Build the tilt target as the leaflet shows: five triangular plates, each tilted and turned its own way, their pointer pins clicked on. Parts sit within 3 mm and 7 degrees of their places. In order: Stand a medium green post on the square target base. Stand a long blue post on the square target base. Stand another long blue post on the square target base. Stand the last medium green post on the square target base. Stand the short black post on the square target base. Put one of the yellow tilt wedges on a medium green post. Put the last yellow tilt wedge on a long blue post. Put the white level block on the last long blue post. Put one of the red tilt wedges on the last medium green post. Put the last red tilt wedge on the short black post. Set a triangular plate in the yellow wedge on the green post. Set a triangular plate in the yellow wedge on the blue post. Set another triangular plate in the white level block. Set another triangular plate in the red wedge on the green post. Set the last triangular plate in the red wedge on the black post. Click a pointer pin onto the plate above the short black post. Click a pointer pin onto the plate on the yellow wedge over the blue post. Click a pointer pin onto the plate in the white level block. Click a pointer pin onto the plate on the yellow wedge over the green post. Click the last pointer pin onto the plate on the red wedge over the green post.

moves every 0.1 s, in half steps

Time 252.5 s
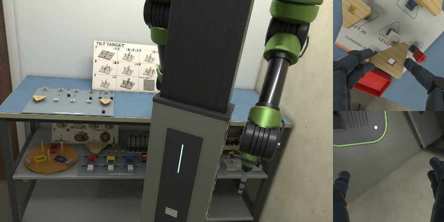C525 R606689500507598519535480591126t500425646i512574647m488574647e579600430 L556626654500600502580499560048t500534645i512467647m488471647e515611571

hold
hold
hold
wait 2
L498498496
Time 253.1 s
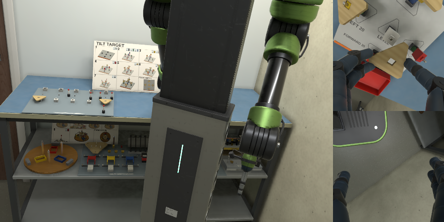C525 R606688500507598519535479591126t500425646i512574647m488574647e579600430 L557627654500600500580500560048t500534645i512467647m488471647e516611572

hold
hold
hold
hold
L494500506
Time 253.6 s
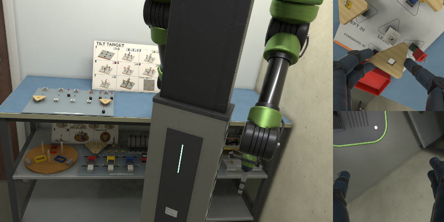C525 R606689499507598519535479591126t500425646i512574647m488574647e579600430 L557627654500600500580500560048t500534645i512467647m488471647e516611572

L486502515
L478506524502498501500
L473512531
L477514525502498501500
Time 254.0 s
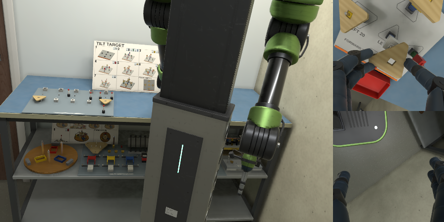C525 R606689500507598519535479591126t500425646i512574647m488574647e579600430 L554628658499600500579500561048t500534645i512467647m488471647e515610574

L483514515
L492518505
L497520501502500501500
L499516497
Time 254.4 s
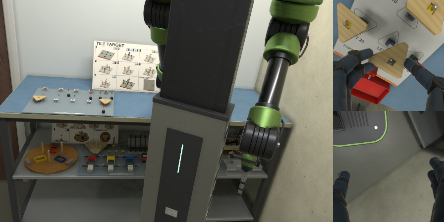C525 R606689500507598519535479591126t500425646i512574647m488574647e579600430 L552631660499600501579500561048t500534645i512467647m488471647e514610574

L499508497
hold
hold
hold
L499502497
